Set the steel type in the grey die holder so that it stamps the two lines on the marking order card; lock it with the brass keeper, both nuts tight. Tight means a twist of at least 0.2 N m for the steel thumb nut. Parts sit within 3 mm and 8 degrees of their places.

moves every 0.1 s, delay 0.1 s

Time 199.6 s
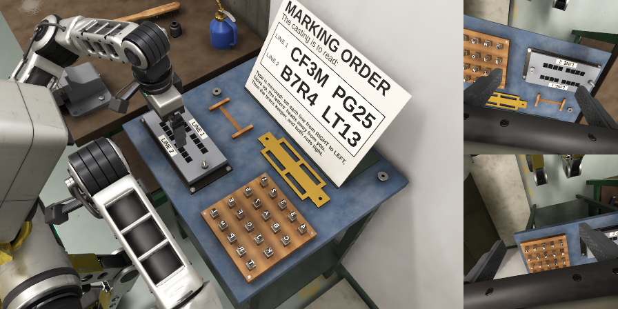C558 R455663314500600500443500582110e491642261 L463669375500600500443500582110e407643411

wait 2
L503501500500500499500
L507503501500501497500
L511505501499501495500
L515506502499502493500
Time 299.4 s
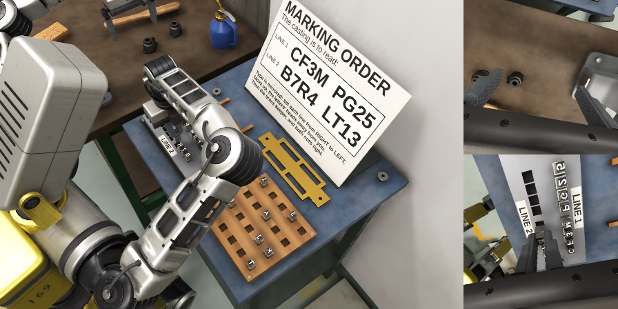C558 R460710398500600499583501556012e497642338 L428689472500600500417500444110e367651437

R500506500
hold
hold
hold
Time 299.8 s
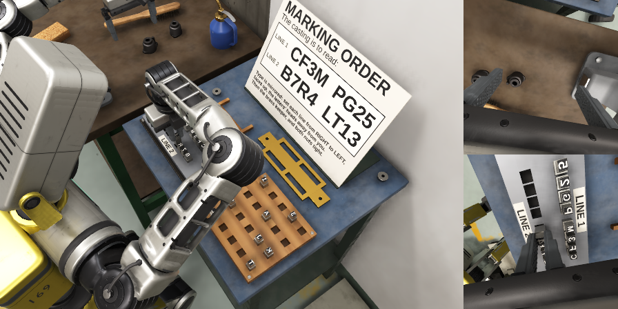C558 R460713398500600500583501556012e498644339 L428689472500600500417500444110e367651437

R500500499
R500502499
R499504499
R499505499
R500505500
R500506500
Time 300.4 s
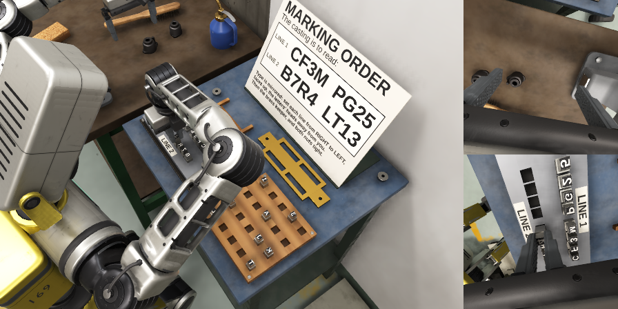C558 R459715398500600500583500556012e498644339 L428689472500600500417500444110e367651437

R500506500
R500506500
R500506500
R500505500
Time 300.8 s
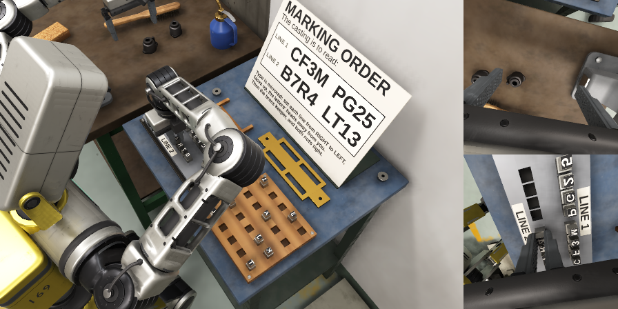C558 R459717398500600500583500556012e498645340 L428689472500600500417500444110e367651437

hold
hold
R500501500500500500515
R500501500500500500513
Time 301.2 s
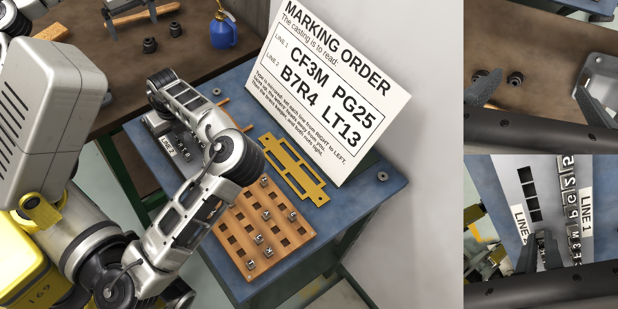C558 R459719398500600500583500556012e498646340 L428689472500600500417500444110e367651437

hold
hold
R500497500
R500487500
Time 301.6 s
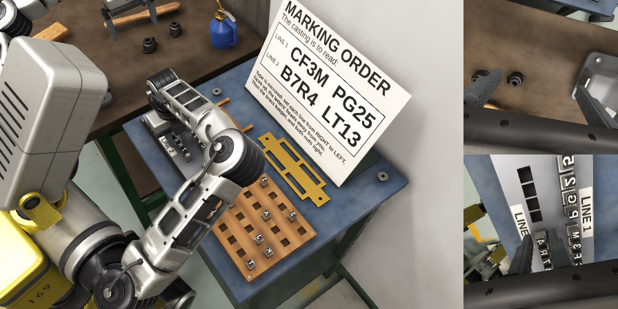C558 R459719398500600499583501556025e498646340 L428689472500600500417500444110e367651437

R501478497
R508481485
R515489471
R520496462
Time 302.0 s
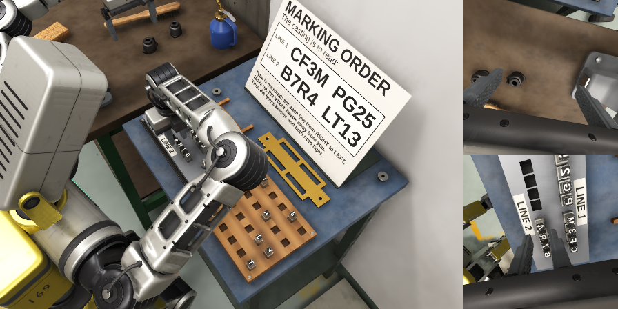C558 R461712396500600500583500556025e499643336 L428689472500600500417500444110e367651437

R521500458e521494460
R522502457
R522502457
R522502457
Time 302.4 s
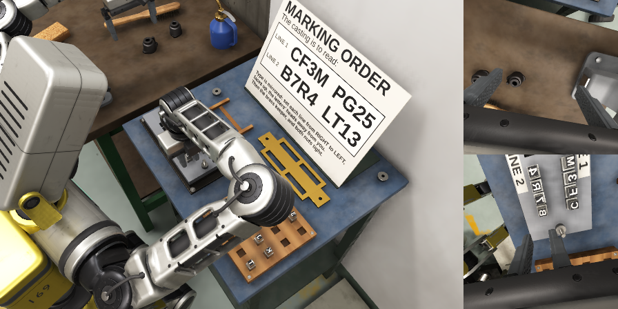C558 R471712376500600500583500556025e509641320 L428689472500600500417500444110e367651437

R522502457
R521503457
R520505459e509511452
R518512465e506512459
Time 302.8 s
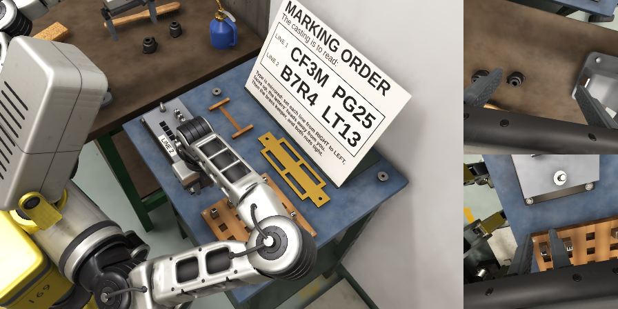C558 R480713358500600500583500556025e516645299 L428689472500600500417500444110e367651437

R513516474
R507512486
hold
hold
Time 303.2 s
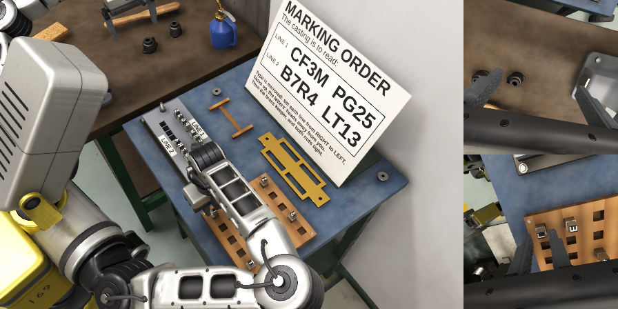C558 R485718349500600500583500556025e518650286 L428689472500600500417500444110e367651437

hold
R501506500
R501512500
R501512500
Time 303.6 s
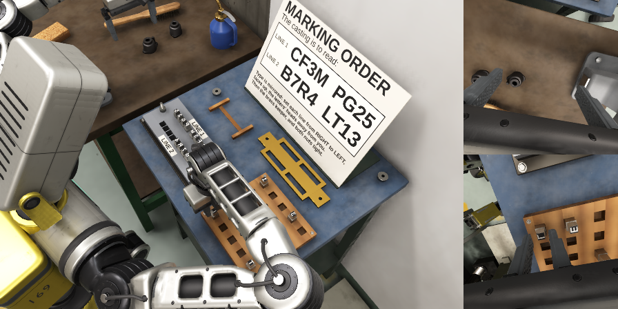C558 R485719349500600500583501556025e518650287 L428689472500600500417500444110e367651437

R500508500
hold
hold
hold
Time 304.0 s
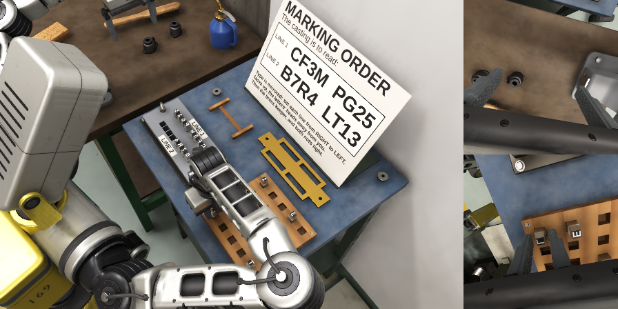C558 R485722349500600499583501556025e519651288 L428689472500600500417500444110e367651437

R500500500500500500475
hold
hold
hold
R500494500
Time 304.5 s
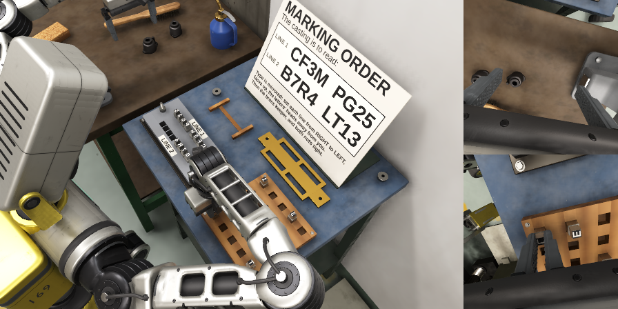C558 R485722349500600499583501556012e519651288 L428689472500600500417500444110e367651437

R500484500
R499474502
R498468505
R493468515
